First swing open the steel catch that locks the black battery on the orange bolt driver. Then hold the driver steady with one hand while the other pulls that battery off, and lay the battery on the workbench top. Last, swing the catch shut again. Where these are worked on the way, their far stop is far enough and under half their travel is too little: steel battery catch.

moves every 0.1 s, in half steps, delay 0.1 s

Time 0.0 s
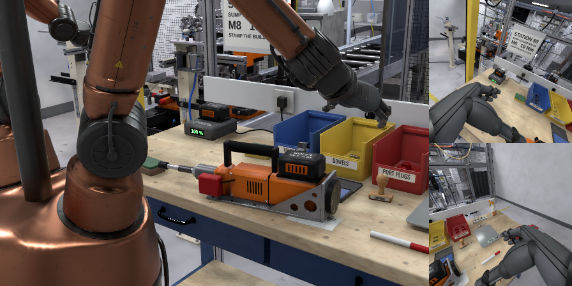C519 R564564478499566575599512491081t513490603i518589604m503590605r489590602e482487428 L446554593588548499512476404081t513510603i518411604m503411605r489410602e369486517

hold
R500504500 L500504500
R500516500e500516500 L500516500e500516500
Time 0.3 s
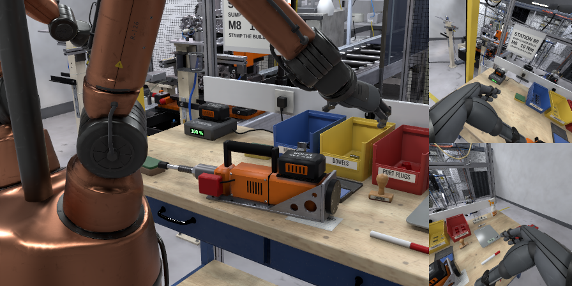C519 R564565478499566575599511491081t513490603i518589604m503590605r489590602e482487428 L446555593588548499512476404081t513510603i518411604m503411605r489410602e369486517

R500532500e498534500 L500532500e500534498
R500544500e500544500 L500544500e500544500
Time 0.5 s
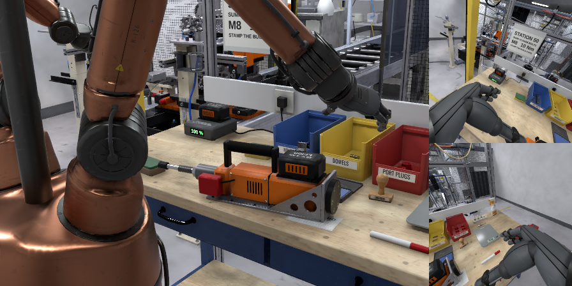C519 R564570478499566575599512491081t513490603i518589604m503590605r489590602e482490428 L446560593587548499512476404081t513510603i518411604m503411605r489410602e370490517

R500552500e506544501 L500552500e503544506
R500550500e506542501 L500550500e503542506
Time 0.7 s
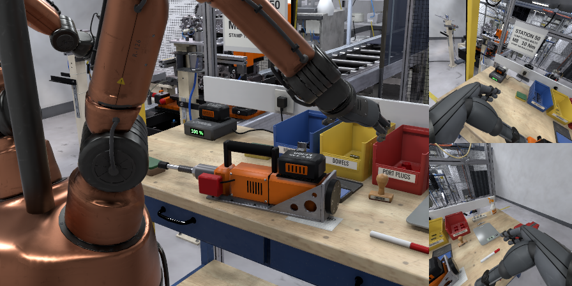C519 R564576478499566575599512491081t513490603i518589604m503590605r489590602e483495428 L446565593588548499512476404081t513510603i518411604m503411605r489410602e370495517

R500542500e502542500 L500544500e500540502
R498538500e500540500 L500538498e500540500
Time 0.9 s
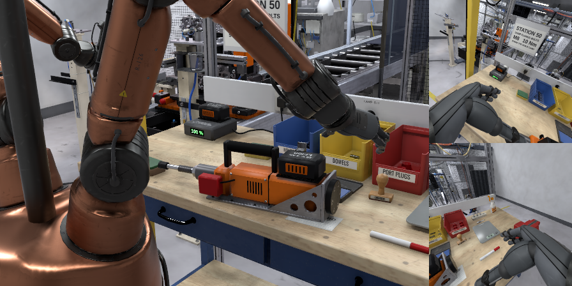C519 R564579478499566575599512491081t513490603i518589604m503590605r489590602e483500428 L446569593588548499512476404081t513510603i518411604m503411605r489410602e370499518

R498538498e500540500 L500538498e500540500
R500538498e500540500 L500538500e500540500
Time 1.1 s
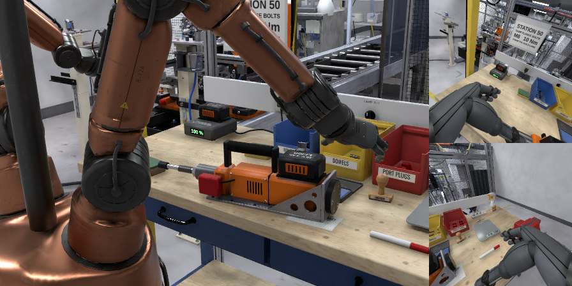C519 R564584478499566575599512491081t513490603i518589604m503590605r489590602e483504428 L446574593588548499512476404081t513510603i518411604m503411605r489410602e370503518

R500536500e498540500 L500536500e500540498
R500528500e494538499 L500528500e496540493
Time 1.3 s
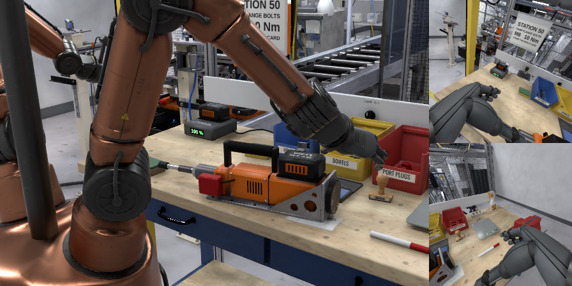C519 R564587478499566575599512491081t513490603i518589604m503590605r489590602e483509428 L446577593588548499512476404081t513510603i518411604m503411605r489410602e370508518

R500514500e492524500 L500514500e496526493
hold
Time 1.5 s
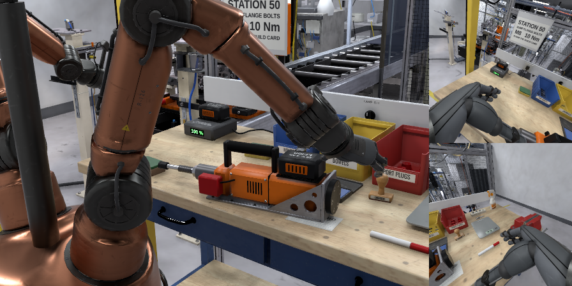C519 R564589478499566575599512491081t513490603i518589604m503590605r489590602e482512428 L446579593588548499512476404081t513510603i518411604m503411605r489410602e369511517

hold
hold
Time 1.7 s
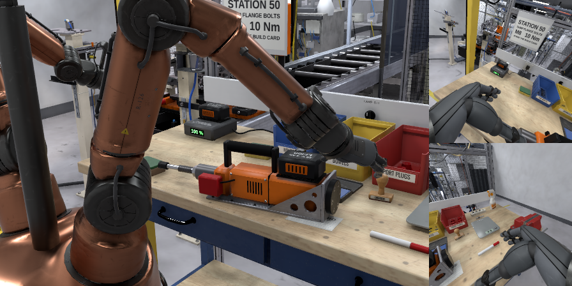C519 R564589478500566575599511491081t513490603i518589604m503590605r489590602e481512428 L446579593588548499512476404081t513510603i518411604m503411605r489410602e369511517

hold
R500500522498496498500 L515504491506504501500
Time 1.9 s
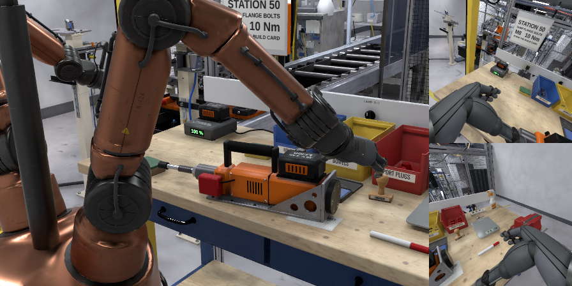C519 R564589479499566575599511491081t513490603i518589604m503590605r489590602e482512428 L446579593588548499511477403081t513510603i518411604m503411605r489410602e369511517

R501498549497490496500 L531506484515506503500
R503498569495486493500 L545510481521508504500
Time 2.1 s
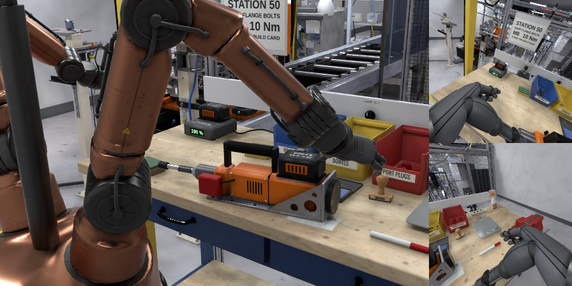C519 R564589485497567574599509495081t513490603i518589604m503590605r489590602e483512429 L450580591587549500509484402081t513510603i518411604m503411605r489410602e371511517

R504498581493486493500 L555512477525510505500
R503498597492482491500 L564514471532514506500
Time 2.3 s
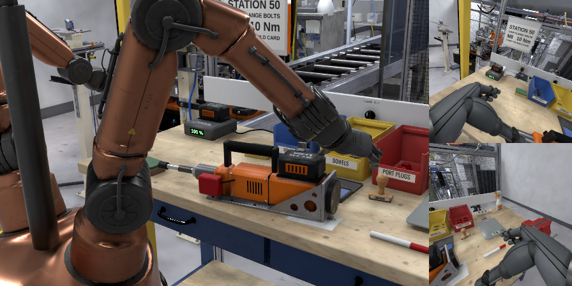C519 R564589492496569572600507499081t513490603i518589604m503590605r489590602e486513430 L455581589586551501506491401081t513510603i518411604m503411605r489410602e373511520

R504496613492478489500 L577518465540516508500
R505496619490478490500 L582520461542516508500
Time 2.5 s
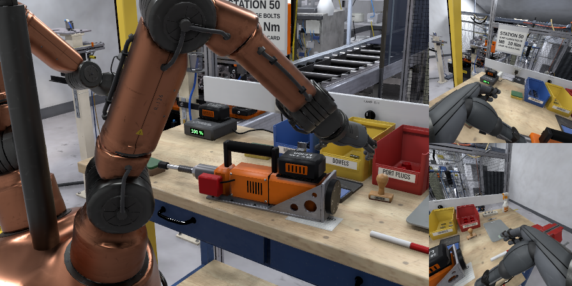C519 R564589504493571570600503507081t513490603i518589604m503590605r489590602e491514433 L463583585585553503500506400081t513510603i518411604m503411605r489410602e375512526

R504496615492478489500 L581518464540514508500
R503496607492480489500e541518551 L575516465536514507500
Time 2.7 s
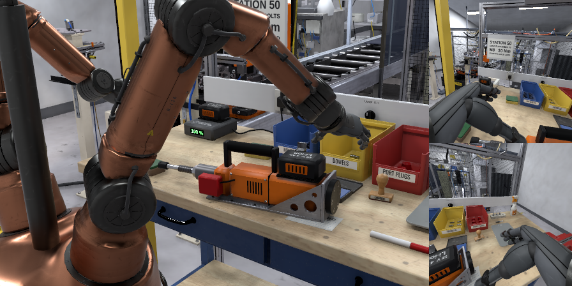C519 R565589519489575566598499517081t513490603i518589604m503590605r489590602e497517437 L474586580583555508493524403081t513510603i518411604m503411605r489410602e380515534

R503494597492482489500e527512564 L567514466534514508500
R503492589492484491500e514508571 L560514472532512506500
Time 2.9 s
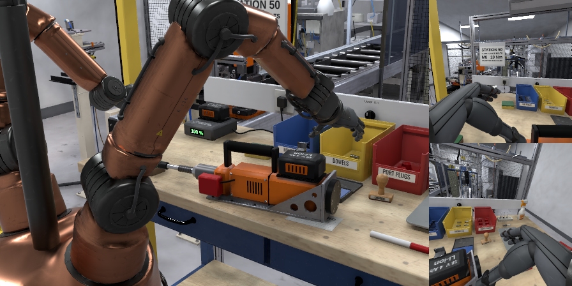C519 R565588527488577563597497522081t513490603i518589604m503590605r489590602e500518444 L480587578582557510489533406081t513510603i518411604m503411605r489410602e385518541

R502492591492484491500e510508580 L562514472531512504500
R502494606492480489500e504514595 L573518467536516505500
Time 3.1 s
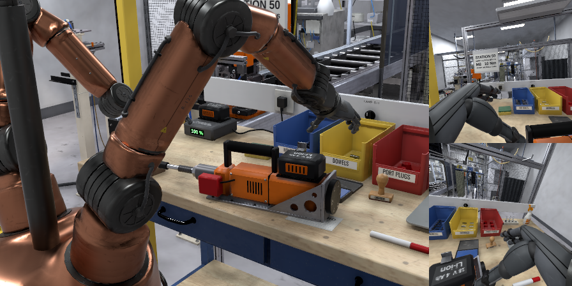C519 R566588540486579559595494530081t513490603i518589604m503590605r489590602e501519453 L489589574581557514483546413081t513510603i518411604m503411605r489410602e391521546

R503498620491476487500e503524609 L583524465540518508500
R502508622491476487500e505536607 L582534470538516509500
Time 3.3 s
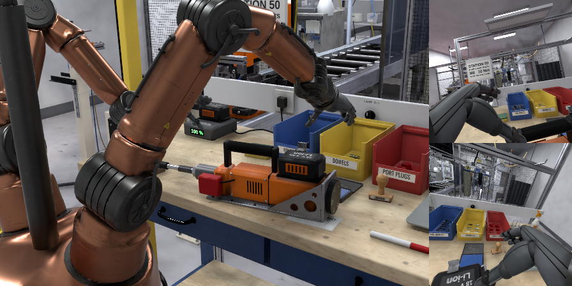C519 R566588553485582555591491539081t513490603i518589604m503590605r489590602e501521465 L498592570580558518475558423081t513510603i518411604m503411605r489410602e400526552

R499522610491478487500e510544594 L571542478534514506500
R495546580492482489500e521548565 L555550487527512503500
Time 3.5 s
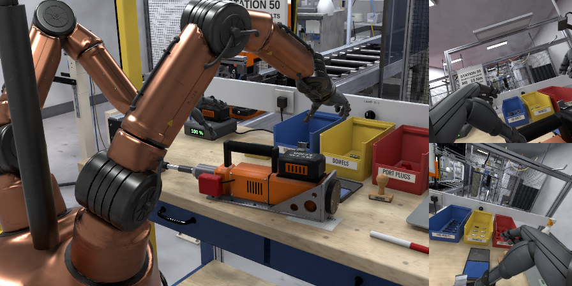C519 R566591564484585551588489547081t513490603i518589604m503590605r489590602e502526476 L505598569579557521470567432081t513510603i518411604m503411605r489410602e409532556

R494562552495486493500e530546539 L538552497521508502500
R497554527497490496500 L522540500513504504500
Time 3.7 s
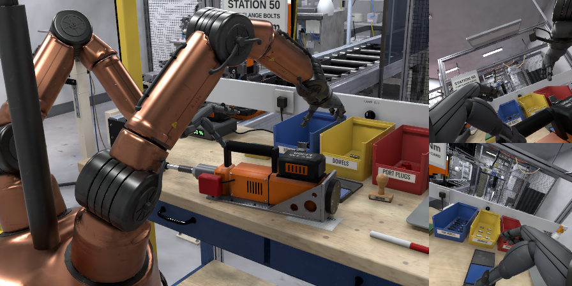C519 R565597568483586548585488551081t513490603i518589604m503590605r489590602e505531481 L508602569579556522468570436081t513510603i518411604m503411605r489410602e416538559

R498536513499494496500 L512526500507504503500
R496518503500498498500 L504512499
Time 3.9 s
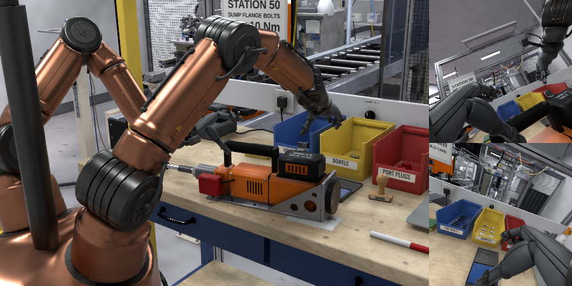C519 R565601570484586547584487553081t513490603i518589604m503590605r489590602e508534482 L510605569579557523466572439081t513510603i518411604m503411605r489410602e418540560

hold
hold
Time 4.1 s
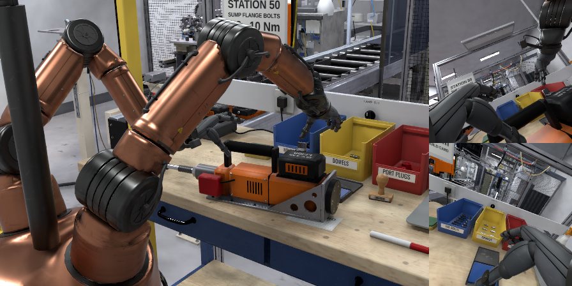C519 R565602570484587547584487553081t513490603i518589604m503590605r489590602e508534482 L510606569579557523466572439081t513510603i518411604m503411605r489410602e418541560

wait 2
R500502498 L502500500t500499500i500501500m500501500r500501500
R498516490 L511508504t500496501i500505501m500505500r500505500
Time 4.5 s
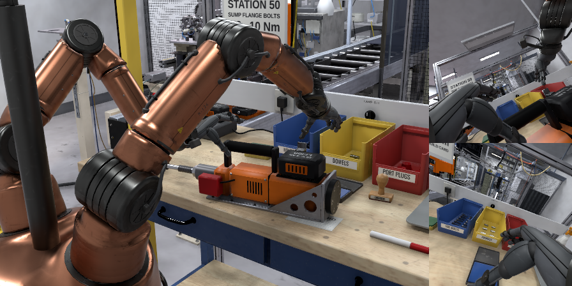C519 R565602570484587547584487553081t513490603i518589604m503590605r489590602e508534481 L510606569579557523466572439081t513510603i518411604m503411605r489410602e418541560

R497530482 L522518506t500495501i500507501r500505500
R500532490 L528522507t500492501i500507501m500505500r500505500
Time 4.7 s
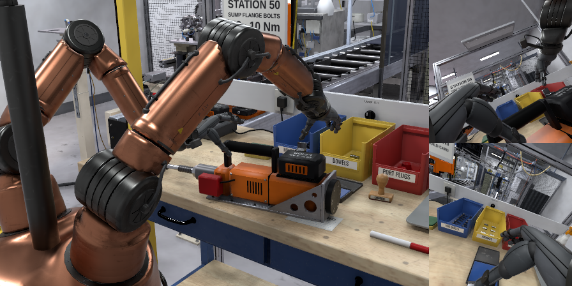C519 R565606568484587547584487553081t513490603i518589604m503590605r489590602e511535479 L513608570579557523466572439079t513507604i518416605m503414605r490414602e420543561

R504526501 L530524506i500505500m500505500r500505500
R505514515 L530526508t500495500i500504500m500505500r500505500
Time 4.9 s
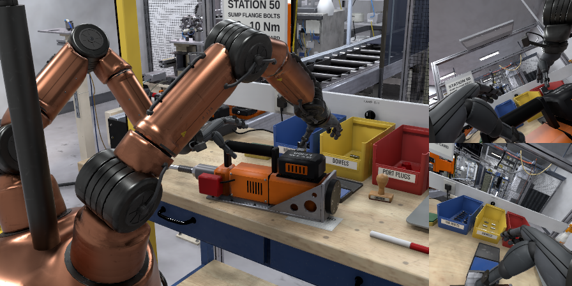C519 R565608568484587547584487553081t513490603i518589604m503590605r489590602e513537478 L515610570579557523466572439073t513503605i518419606m503416605r490416602e423546562

R509504527 L530526508t500496500i500504500m500505500r500505500
R515504536 L526522507t500496500i500504500m500505500r500505500
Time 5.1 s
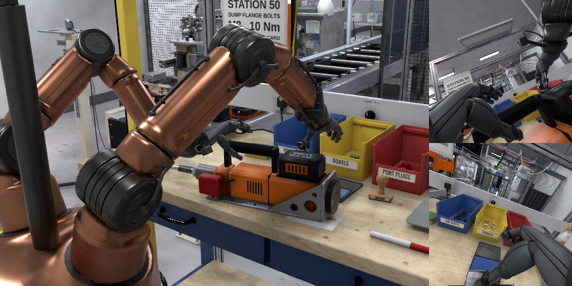C519 R566609571484587547584487553081t512487602i518589604m503590605r489590602e512539482 L519613571579557523466572439066t513500605i518422605m503420605r490420602e426549562

R521508543 L519518504t500496500i500504500m500505500r500505500
R524516548t501506502 L511510502t500496500i500504500m500505500r500505500
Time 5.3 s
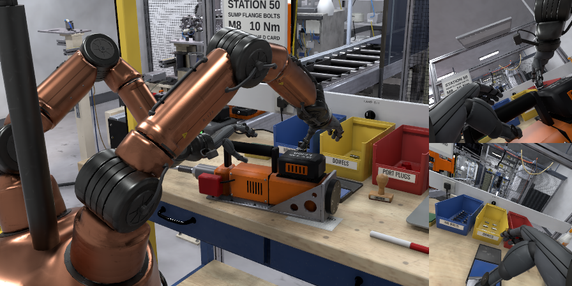C519 R569609574483587547584488553081t512484601i518589604m503590605r489590602e511542487 L521615572579557523466572439061t513497605i518425605m503423605r490423602e428551562

R525526552t501508503 Lt500496500i500504500m500505500r500505500
R522538549t499507503 Lt500496500i500504500m500505500r500505500
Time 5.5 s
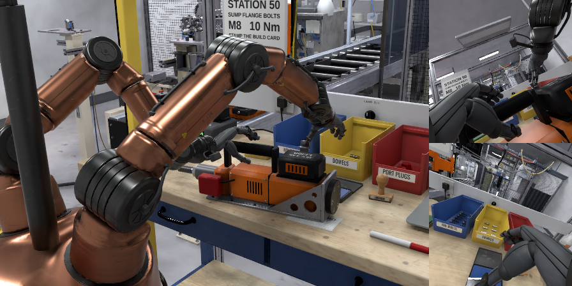C519 R571611580483587547584488553081t515489603i518589604m503590605r489590602e511547493 L522616572579557523466572439055t513495605i518428605m504427605r490427602e428552562

R521542543t497504501 L500500500t500496500i500504500m500505500r500505500
R519546533t497501500 Lt500496500i500504500m500505500r500505500
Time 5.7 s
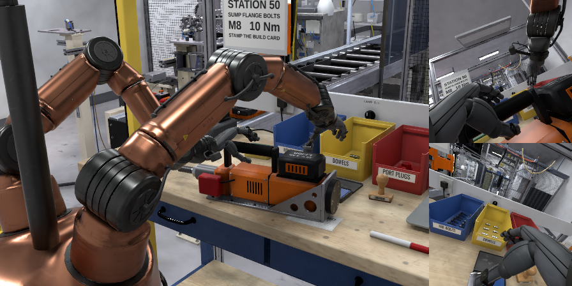C519 R573615584483587547584488553081t515492604i518589604m503590605r489590602e511555498 L522616572579557523466572439052t513493605i518429605m504429605r490429602e428552562

R514548528t497500500 Lt500496500i500505500m500505500r500505500
R510542520t497498499 Lt500496500i500505500m500505500r500505500
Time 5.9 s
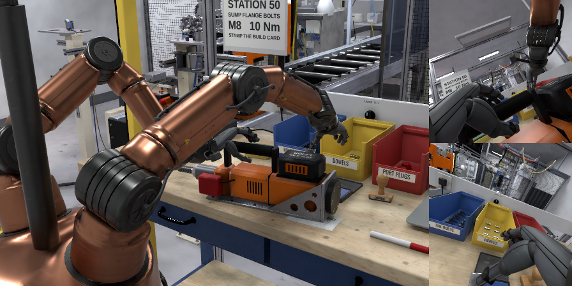C519 R575620587483587547584488553081t513493604i518589604m503590605r489590602e512562500 L522616572579557523466572439047t513491605i517432605m504432605r490432602e428552562

R509536515t498498499 Lt500496500i500505500m500505500r500505500
R506530509t499498499 Lt500496500i500505500m500505500r500505500
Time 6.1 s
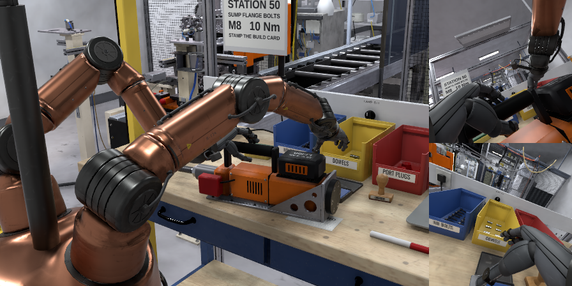C519 R577625589483587547584488553081t511492604i518589604m503590605r489590602e513567502 L522616572579557523466572439040t513488605i517436605m504436605r490436602e428552562

R501522504t501498500 Lt500496500i500505500m500505500r500505500
R500494498500496498500t501498500 Lt500496500i500506500m500505500r500505500
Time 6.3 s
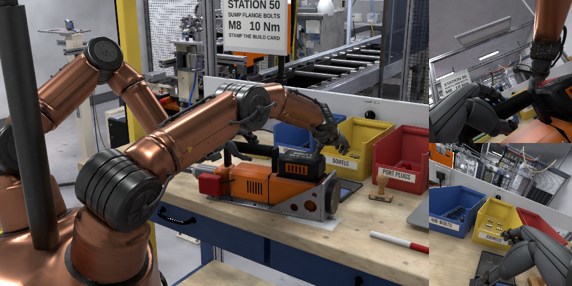C519 R577628590483587547584488553081t511491603i518589604m503590605r489590602e513569502 L522616572579557523466572439036t513486605i517438605m504438605r490438602e428552562

R498464490495492497500t501499500 Lt500495500i500501500m500505500r500505500
R497434482493488495500 Lt500495500m499500500r500505500
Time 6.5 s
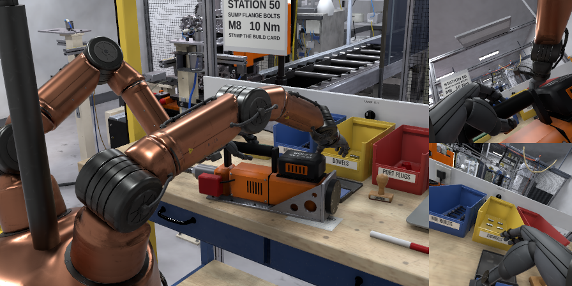C519 R577626590483587546583487554081t513491604i518589604m503590605r489590602e513567502 L522616572579557523466572439031t513484605i518440606m504441605r490441602e428552562

R495414473491486494500 Lt500495500m500499500r500505500
R489408463490482492500 Lt500495500r500505500
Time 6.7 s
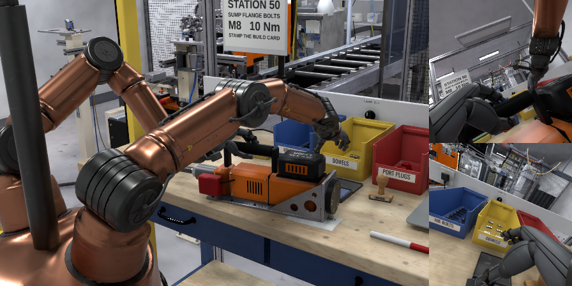C519 R577618587483589543580487558081t513491604i518589604m503590605r489590602e512560500 L522616572579557523466572439029t513481605i518439606m503440606r490444602e428552562

R481416457488480490500 Lt500495500r500500499
R470436443486478491500 Lt500493498i500506499m500503499r500503499
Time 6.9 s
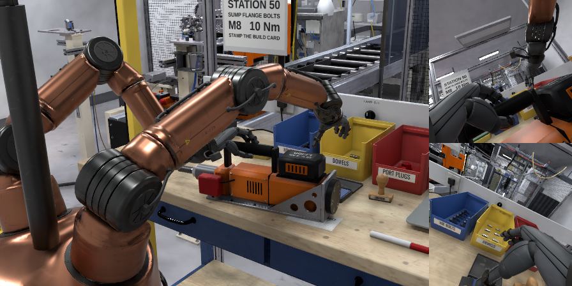C519 R574607581484592536574487566081t513490603i518589604m503590605r489590602e511552496 L522616572579557523466572439027t513479605i518439606m504440606r489444603e428552562

R459458428486478491500e476416452 Lt501482494i500513497m500507498r500504499
R452482420486478493500e477420443 Lt503472488i499519494m500510496r501505498
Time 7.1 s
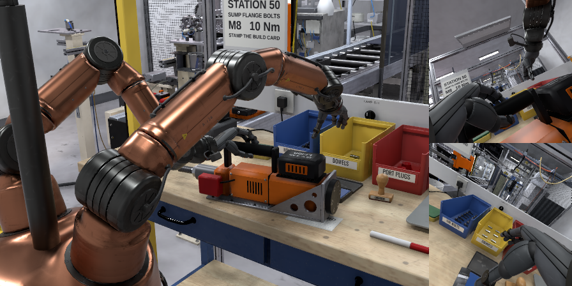C519 R570602574484594530568488573081t513490603i518589604m503590605r489590602e508542490 L522616572579557523466572439025t513478604i518440605m503441605r489444602e428552562

R447500419486480493500 Lt503470487i499519494m500510497r501506498
R446512421486482493500 Lt503470487i499520494m500510497
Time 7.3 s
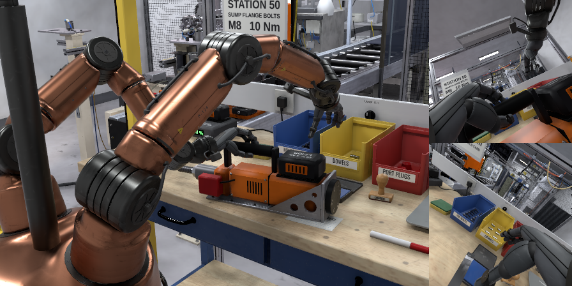C519 R566602567485595526563489577081t513490603i518589604m503590605r489590602e507534483 L522616572579557523466572439024t513477604i517441605m503441605r490445602e428552562

R447520427489482494500
R459532449491484496500
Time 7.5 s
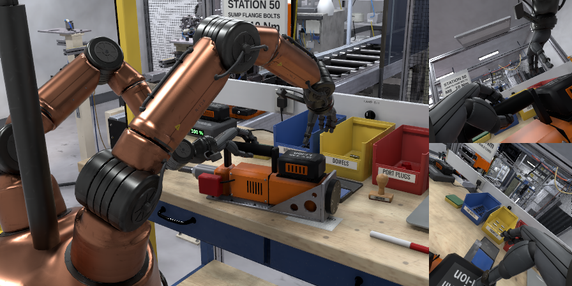C519 R560604558486597520557491582081t513490603i518589604m503590605r489590602e505529477 L522616572579557523466572439023t512477604i517441605m503441605r490445602e428552562

R475544474493490497500 Lt504470487
R484548493494494499500
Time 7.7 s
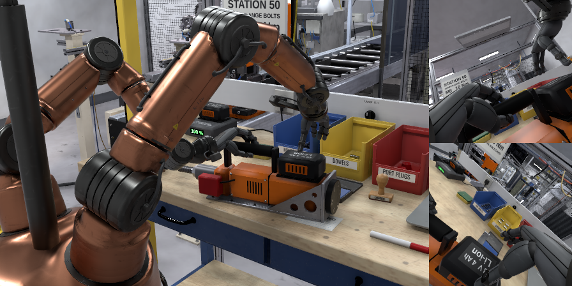C519 R555609553487598517552492585081t513490603i518589604m503590605r489590602e507529475 L522616572579557523466572439023t512477604i517441605m503441605r490445602e428552562

R490546502496496499500
R493540505498496498500
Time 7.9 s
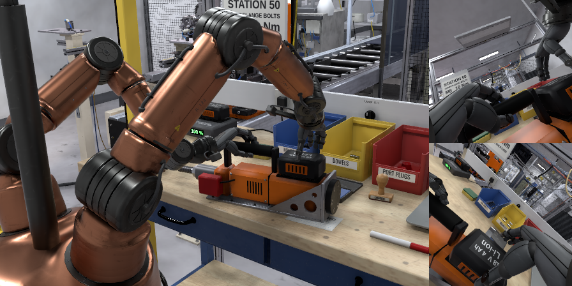C519 R555613553487598515551494586081t513490603i518589604m503590605r489590602e508531476 L522616572579557523466572439023t513477604i517441605m503441605r490445602e428552562

R496532503
R498518500
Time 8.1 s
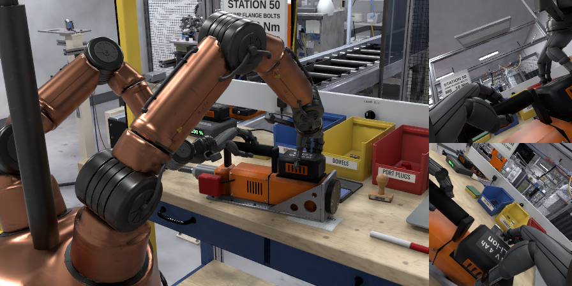C519 R554617554488598514549494587081t513490603i518589604m503590605r489590602e510533476 L522616572579557523466572439023t513477604i517441605m503441605r490445602e428552562

hold
hold
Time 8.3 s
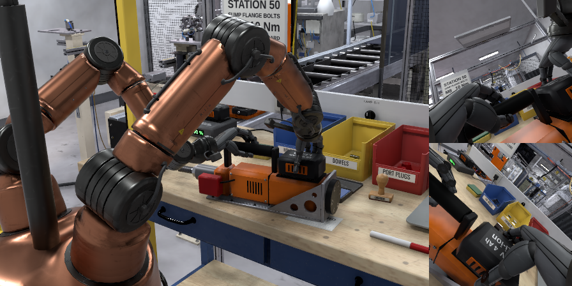C519 R554619554488598514550494587081t513489603i518590604m503590605r489590602e510533476 L522616572579557523466572439023t513477604i517441605m503441605r490445602e428552562

Rm500495500r500495500
hold
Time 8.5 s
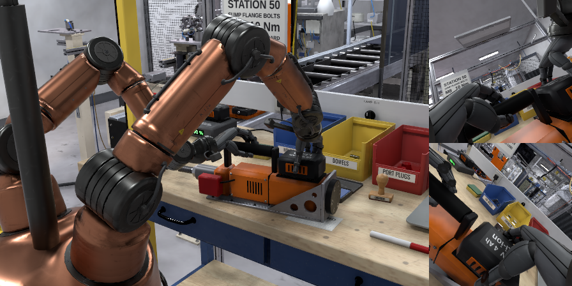C519 R554619554488598514550494587081t513489603i518590604m503587605r490587602e510533476 L522616572579557523466572439023t513477604i517441605m503441605r490445602e428552562

Rm500495500r500495500 L498498498500500500500
Rm500495500r500495500
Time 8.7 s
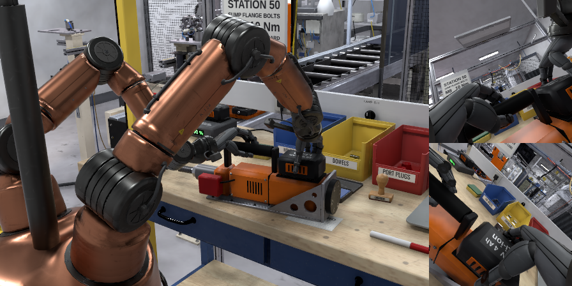C519 R554619554488598514550494587081t513489603i518590604m503584605r490584602e510533476 L522616572579557523466572440023t513477604i517441605m503441605r490445602e428552562

Rm500495500r500495500
Rm500495500r500495500
